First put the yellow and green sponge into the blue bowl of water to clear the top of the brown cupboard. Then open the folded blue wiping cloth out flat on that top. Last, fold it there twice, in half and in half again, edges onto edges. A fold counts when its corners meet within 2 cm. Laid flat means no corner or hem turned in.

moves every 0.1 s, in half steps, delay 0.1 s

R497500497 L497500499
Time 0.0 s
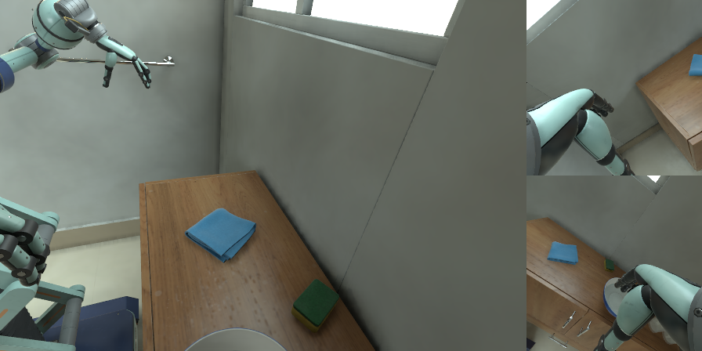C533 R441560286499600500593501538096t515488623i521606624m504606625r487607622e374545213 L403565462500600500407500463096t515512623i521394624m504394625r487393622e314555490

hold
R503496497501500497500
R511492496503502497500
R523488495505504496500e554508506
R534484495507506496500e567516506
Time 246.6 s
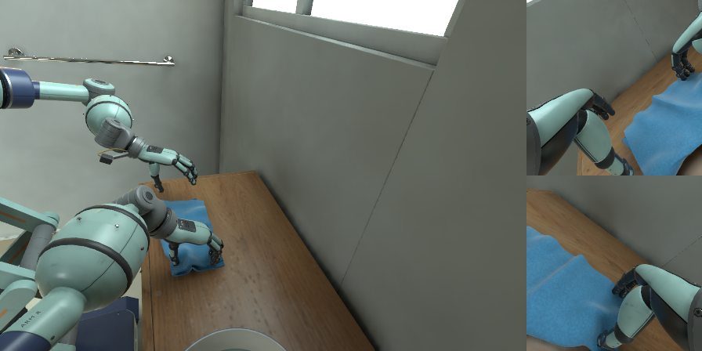C533 R476634356501600500593499538070t515504625i521589626m504590625r487585621e444578263 L453619410536593500407536494086t515504624i521402625m504403625r487402622e366581477

L487494494501538496500
L487494494498536494500
L487496494498536494500
L488498495498536494500
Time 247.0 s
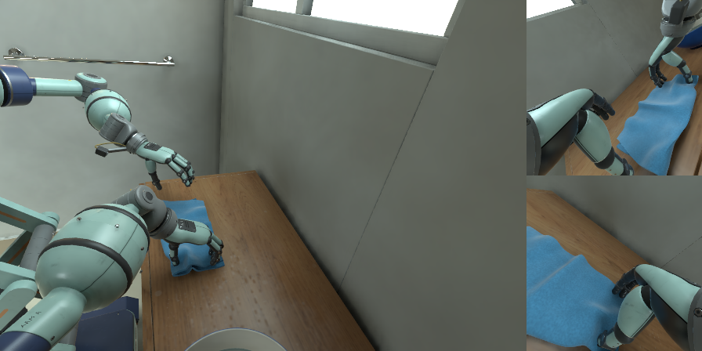C533 R476634356501600500593499538070t515504625i521589626m504590625r487585621e444578263 L450618408539592490410540520086t515504624i521402625m504403625r487402622e357579482

L488498495498536494500
L488498495496536493500e490466509
L490498495491536492500
L491500497489536493500
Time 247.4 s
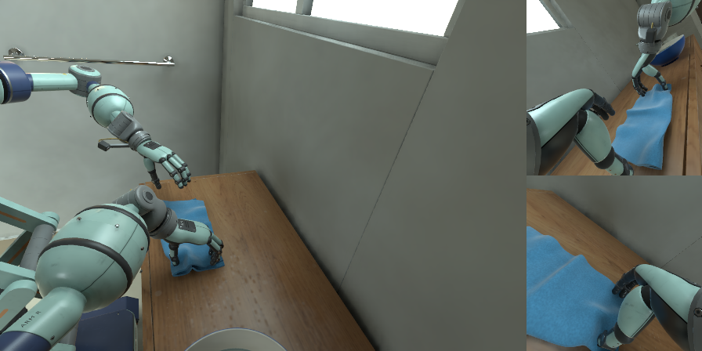C533 R476634356501600500593499538070t515504625i521589626m504590625r487585621e444578263 L449617407539589478421545541086t515504624i521402625m504403625r487402622e351574485

L488502495487536494500
L490502495487534492500
L492502496489532491500
L491504497489534491500
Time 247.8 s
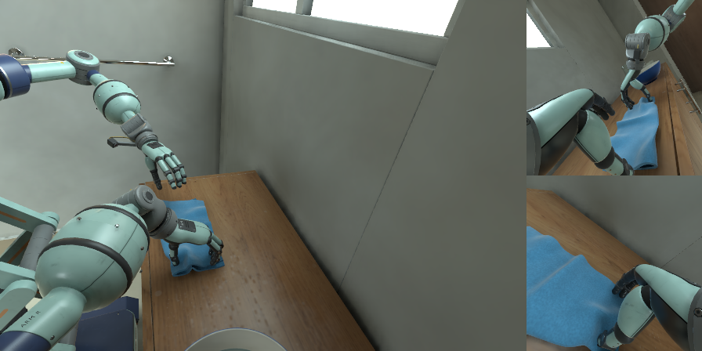C533 R476634356501600500593499538070t515505625i521589626m504591625r487585621e444578263 L447618406537584461437554556086t515504624i521402625m504403625r487402622e351563486

L491504497489534493500
L491504497489536493500e558476471
L491504497489536493500e553504475
L491506497489536493500e546522479
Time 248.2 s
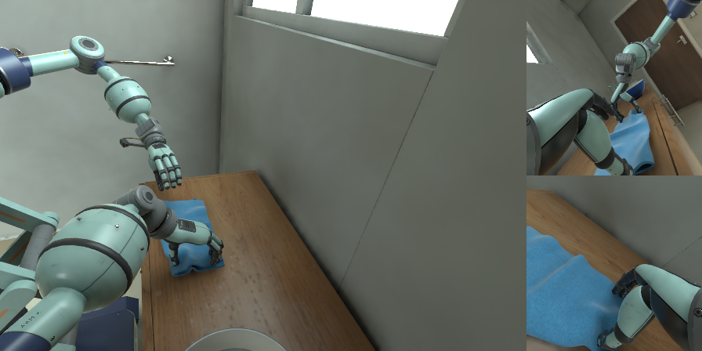C533 R476634356501600500593499538070t515505625i521589626m504590625r487585621e444578263 L446618406531578446456562565086t515504624i521402625m504403625r487402622e360551482

L492506496489534493500e546534479
L493506498491534492500e547538476
L495504497491532492500e543544478
L495508497492524496500
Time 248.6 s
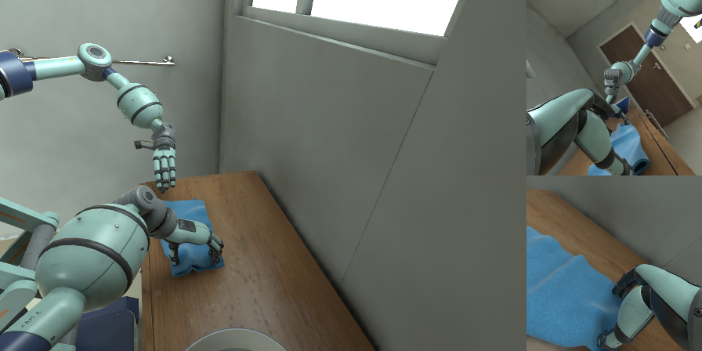C533 R476634356501600500593499538070t515504625i521589626m504590625r487585621e444578263 L444619405521573435477568569086t515504624i521402625m504403625r487402622e366556479

L495518497495512497500e526540483
Re504510513 L495522497e517538488
L497510497500500500500e512528492
Le514514491
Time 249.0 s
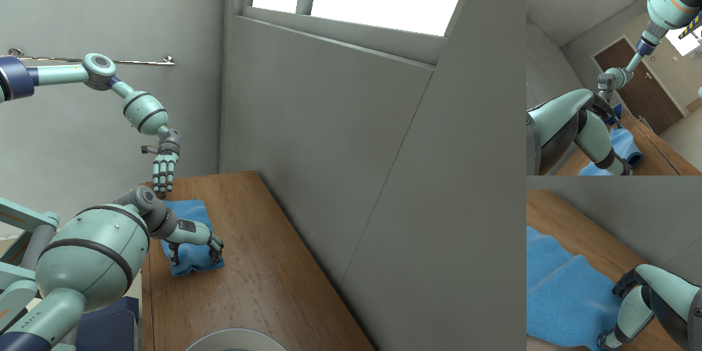C533 R476634356501600500593499538070t515504625i521589626m504590625r487585621e444578263 L443622404516570431484571569086t515504624i521402625m504403625r487402622e369562478

L497500499
hold
hold
L497504484
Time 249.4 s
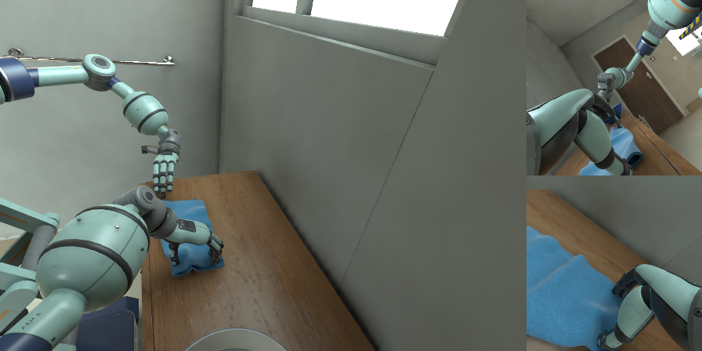C533 R476634356501600500593499538070t515504625i521589626m504590625r487585621e444579263 L444622404516571431484571569086t515504624i521402625m504403625r487402622e368563478

L496510468
L497508463
L503504470
L506498473
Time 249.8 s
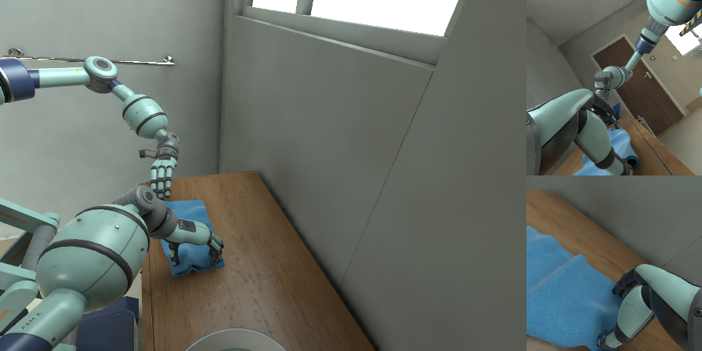C533 R476634356501600500593499538070t515504625i521589626m504590625r487585621e444579263 L444624399516571431484571569086t515504624i521402625m504403625r487402622e370564477

L508496474
L507494477
L508494479
hold
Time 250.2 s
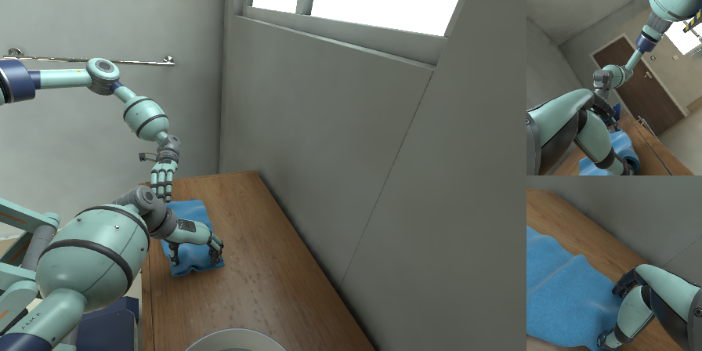C533 R476634356501600500593499538070t515504625i521589626m504590625r487585621e444579263 L446624394516571431484571569086t515504624i521402625m504403625r487402622e373565475

L501496496
L497498499
hold
hold
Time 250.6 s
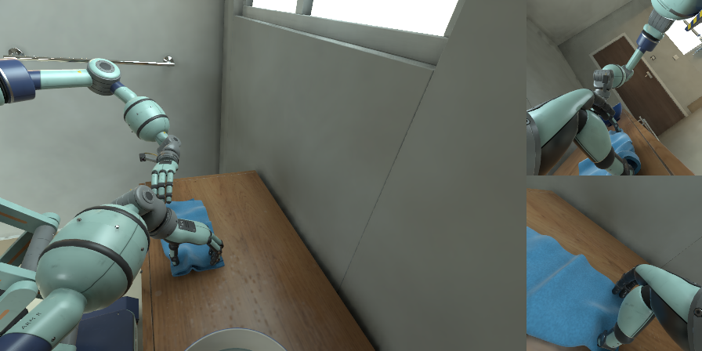C533 R476634356501600500593499538070t515504625i521589626m504590625r487585621e444579263 L446623393516571431484571569086t515504624i521402625m504403625r487402622e374565475

hold
hold
hold
L498500501t500496500i500503500m500504500r500503500
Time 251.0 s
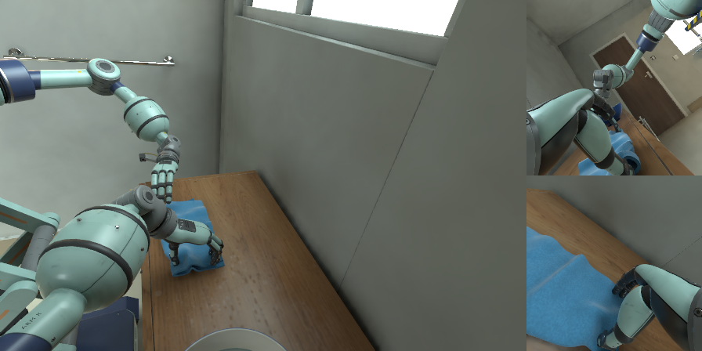C533 R476634356501600500593499538070t515504625i521589626m504590625r487585621e444579263 L446623393516571431484571569086t515504624i521402625m504403625r487402622e374565475

L498502501t500492500i500507500m500508500r500506500
L499502503t500489500i500509500m500510500r500509500
L498502501t500489500i500510500m500511500r500510500
L498502501t500489500i500511500m500510500r500511500
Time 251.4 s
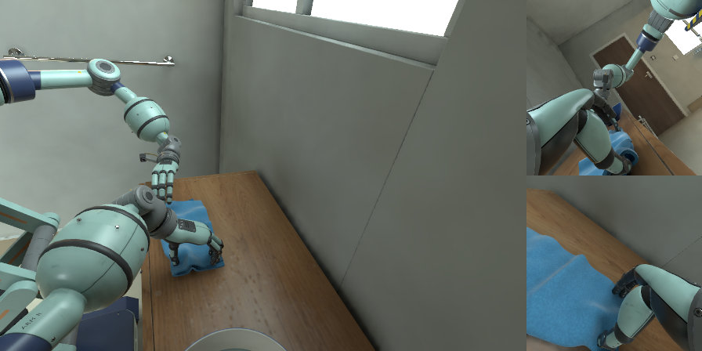C533 R476634356501600500593499538070t515504625i521589626m504590625r487585621e444579263 L446624393516571431484571569069t515495624i521411625m504412625r487410622e374565475

L498504501t500495500i500505500m500505500r500505500
L499504503t500496500i500504500m500503500r500505500
Lt500497500r500506500
L498502501t501488499i500507499m500504499r500506500
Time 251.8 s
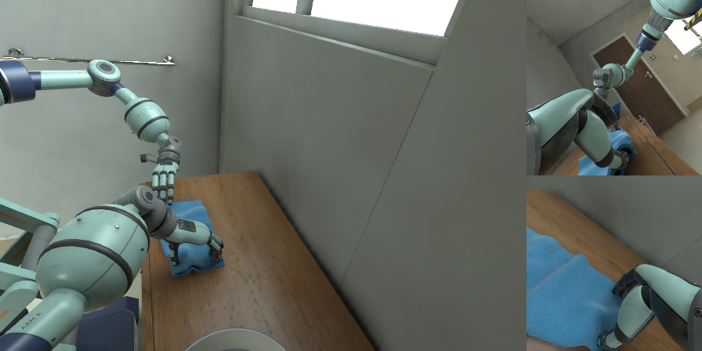C533 R476634356501600500593499538070t515504625i521589626m504590625r487585621e444579263 L447625394516571431484571569053t515487624i521419626m504419625r487419622e374566474

L498502501t500499500i500502500m500501500r500500499
L499504503r500498500
L497504503
hold
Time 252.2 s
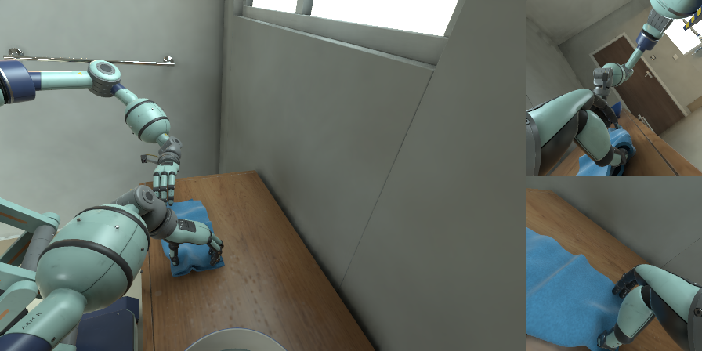C533 R476634356501600500593499538070t515504625i521589626m504590625r487585621e444579263 L447625394516571431484571569048t515484624i521422625m504421625r487421622e374566474

hold
hold
hold
hold
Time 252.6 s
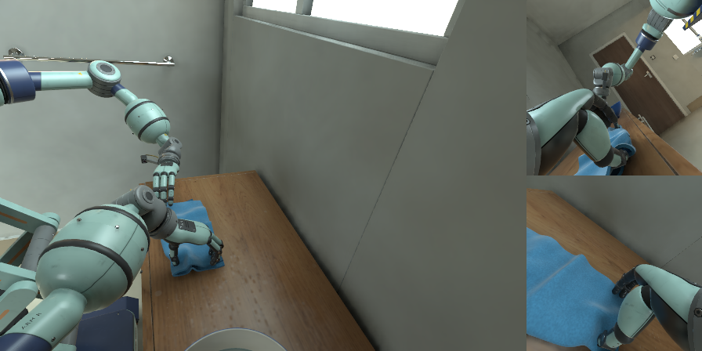C533 R476634356501600500593499538070t515504625i521589626m504590625r487585621e444579263 L447626395516571431484571569049t515485624i521421625m504421625r487420622e374567474

hold
hold
hold
hold
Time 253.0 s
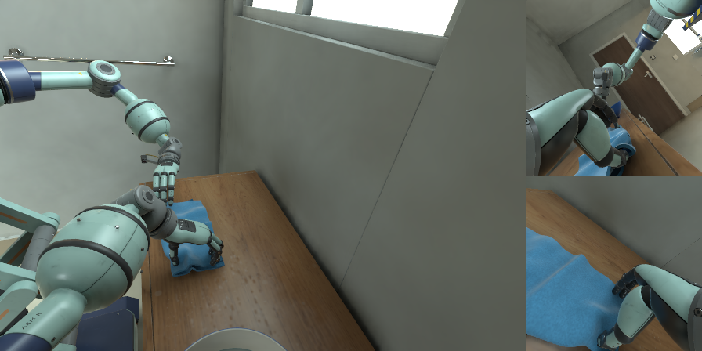C533 R476634356501600500593499538070t515504625i521589626m504590625r487585621e444579263 L447626395516571431484571569049t515485624i521421625m504421625r487420622e374567474

hold
hold
hold
hold
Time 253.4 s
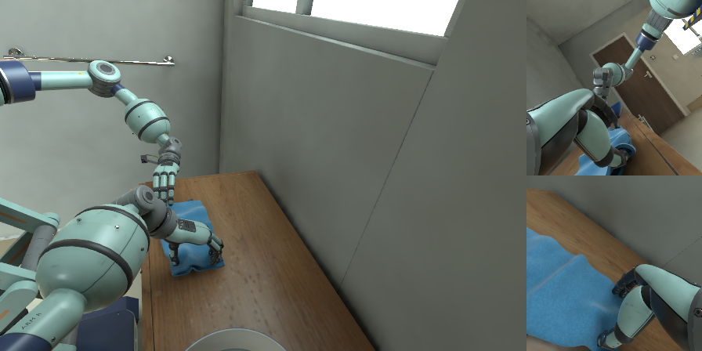C533 R476634356501600500593499538070t515504625i521589626m504590625r487585621e444579263 L447626395516571431484571569049t515485624i521421625m504421625r487420622e374567474

hold
hold
hold
hold
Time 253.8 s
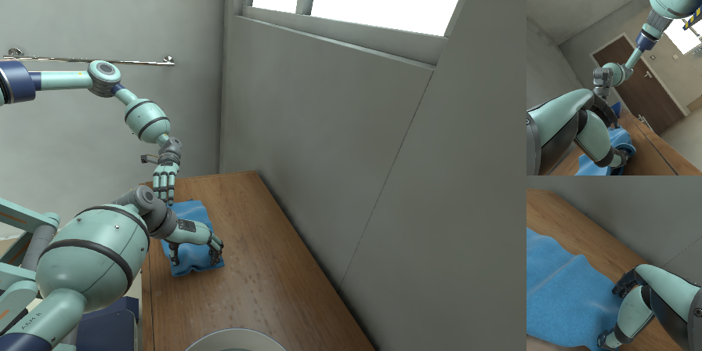C533 R476634356501600500593499538070t515504625i521589626m504590625r487585621e444579263 L447626395516571431484571569049t515485624i521421625m504421625r487420622e374567474

L494500513
L490500526
L490494533
L493486532
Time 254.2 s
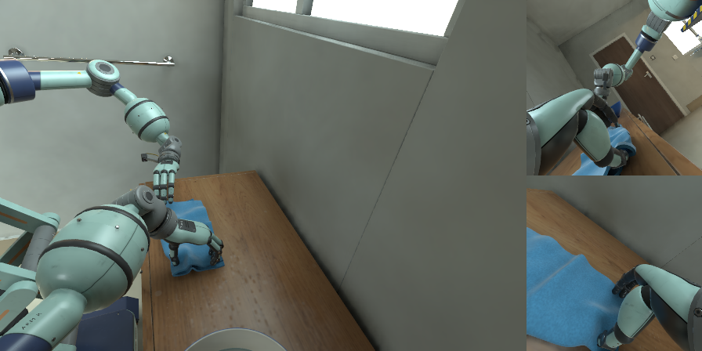C533 R476634356501600500593499538070t515504625i521589626m504590625r487585621e444579263 L445626398516571431484571569049t515485624i521421625m504421625r487420622e372566475

L501474523
L508466512
L508474504
hold
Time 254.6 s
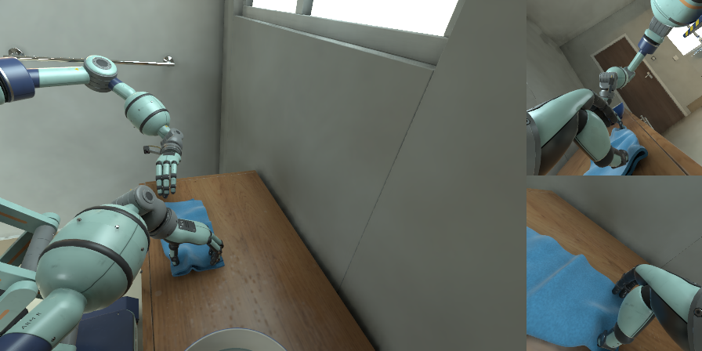C533 R476634356501600500593499538070t515504625i521589626m504590625r487585621e444579263 L446620403516571431484571569049t515485624i521421625m504421625r487420622e370563477

hold
hold
hold
hold
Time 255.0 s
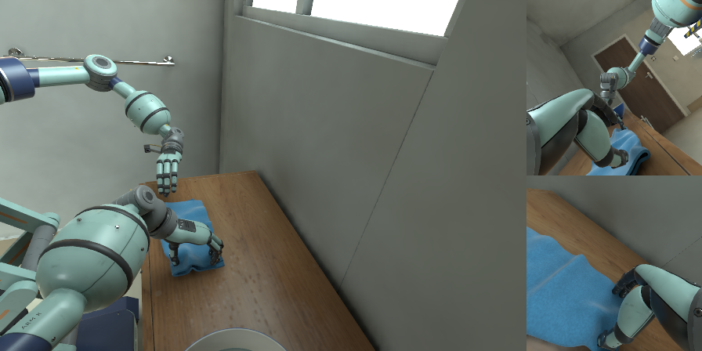C533 R476634356501600500593499538070t515504625i521589626m504590625r487585621e444579263 L447620403516571431484571569049t515485624i521421625m504421625r487420622e370563477

hold
hold
hold
hold
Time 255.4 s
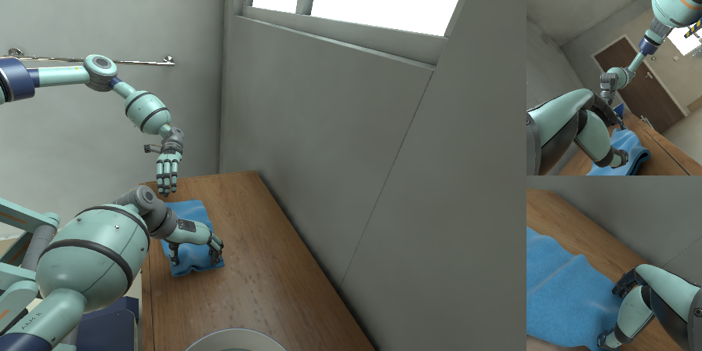C533 R476634356501600500593499538070t515504625i521589626m504590625r487585621e444579263 L447620403516571431484571569049t515485624i521421625m504421625r487420622e370563477

L517502501502498499500e531502479
Re504510511 L537504505504496501500e546506468
L559506508507496502500
L570508509507494502500
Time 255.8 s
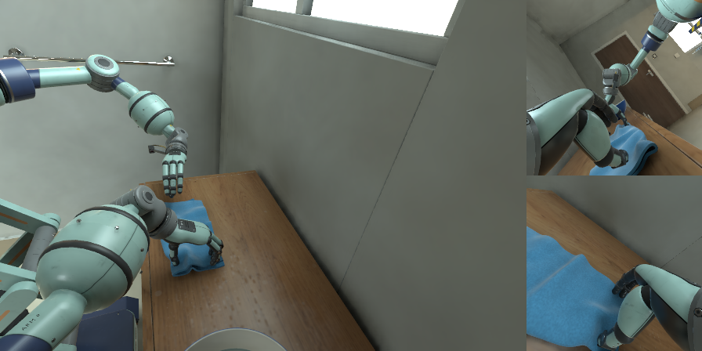C533 R476634356501600500593499538070t515505625i521589626m504591625r487585621e444580263 L452621404517572433482569570049t515485624i521421625m504421625r487420622e373562475

L572512508507494502500
L568510510509494501500
L555506508507494502500
L537504505504496501500
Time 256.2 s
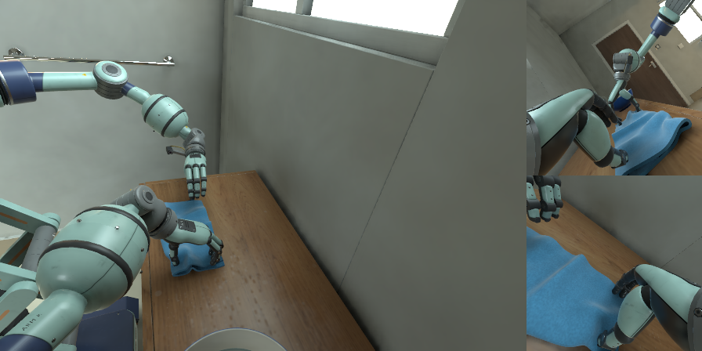C533 R476634356501600500593499538070t515505625i521589626m504591625r487585621e444579263 L468623406518576437479565573049t515485624i521421625m504421625r487420622e383564467

L518502503
L503500501502498499500
hold
L496498499
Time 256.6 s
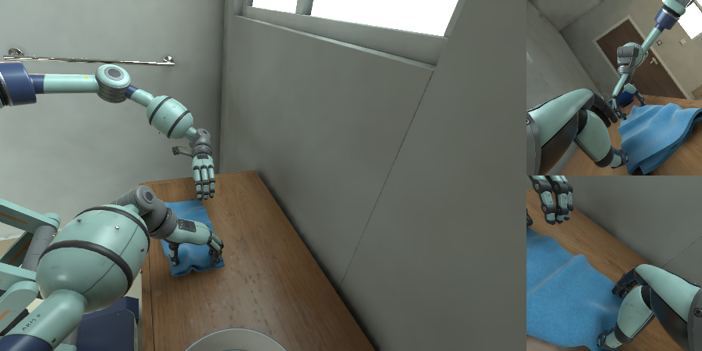C533 R476634356501600500593499538070t515505625i521589626m504591625r487585621e444579263 L472624407518576438477564573049t515485624i521421625m504421625r487420622e387566463

hold
hold
hold
hold
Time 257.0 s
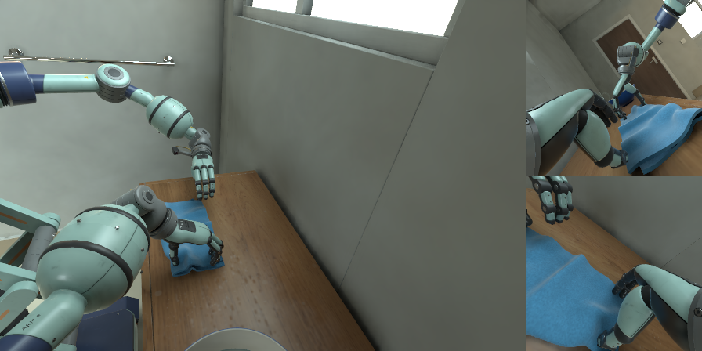C533 R476634356501600500593499538070t515505625i521589626m504591625r487585621e444579263 L472624407519577438477564573049t515485624i521421625m504421625r487420622e387566463

hold
hold
hold
hold
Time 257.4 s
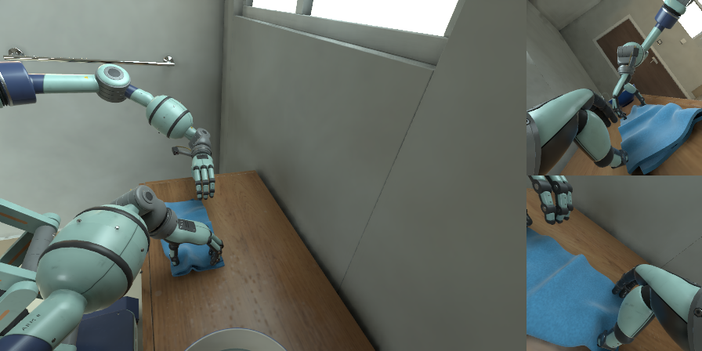C533 R476634356501600500593499538070t515505625i521589626m504591625r487585621e444579263 L472624407519577438477564573049t515485624i521421625m504421625r487420622e387566463

hold
hold
hold
hold
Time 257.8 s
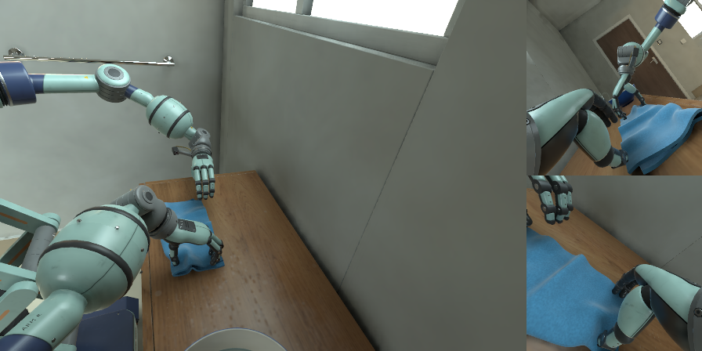C533 R476634356501600500593499538070t515505625i521589626m504591625r487585621e444579263 L472624407519577438477564573049t515485624i521421625m504421625r487420622e387566463

hold
hold
hold
L495500497
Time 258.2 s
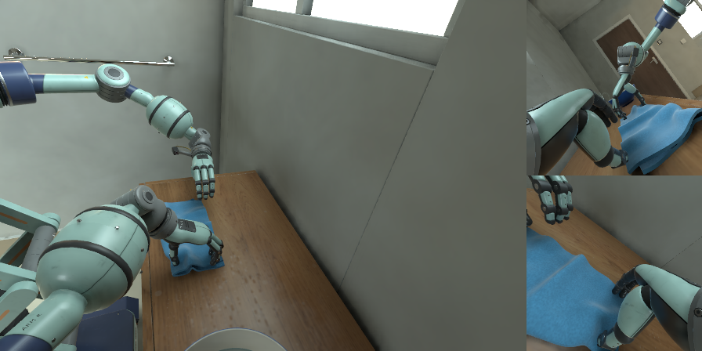C533 R476634356501600500593499538070t515505625i521589626m504591625r487585621e444579263 L472624407519577438477564573049t515485624i521421625m504421625r487420622e387566463

L495510497
L494520500
L494520500
L493512498
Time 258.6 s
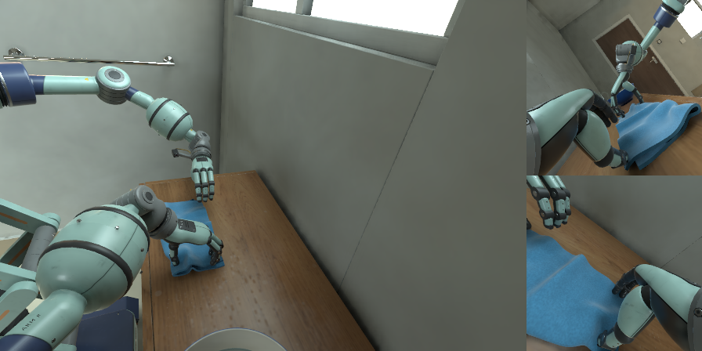C533 R476634356501600500593499538070t515505625i521589626m504591625r487585621e444579263 L471627407519577438477564573049t515485624i521421625m504421625r487420622e387567463

L495506497
hold
Lt500503500
Lt500504501
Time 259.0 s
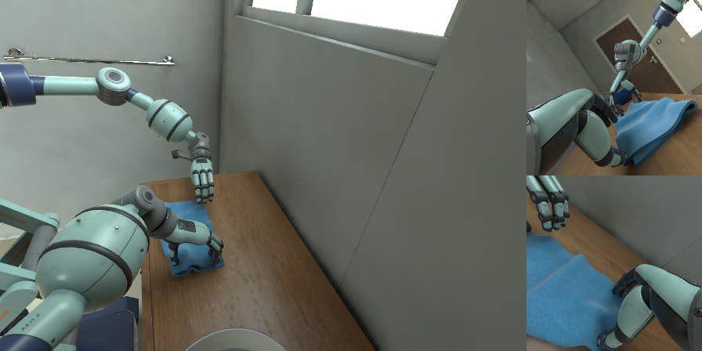C533 R476634356501600500593499538070t515505625i521589626m504591625r487585621e444579263 L471628407519577439477564573047t515483624i521421625m504421625r487420622e387568463

Lt501505501
hold
Lt501506500
hold
